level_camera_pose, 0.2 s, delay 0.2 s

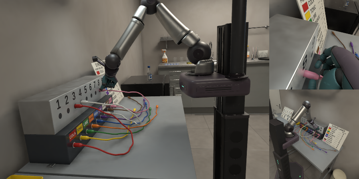R -205 239 1148, -49 87 11, 21 0 98, 15, tips 17 26 106, 17 68 108, 6 44 73, -10 42 63, -22 40 56. Base. Camera 416, -1 21 98, 100 7 0
R449560537451587511521500598015t500500500i500500500m500500500r500500500l500500500 B500500500

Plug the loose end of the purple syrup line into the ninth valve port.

R463557551458589520546502589014t501501500m500500501r500499502l501499504
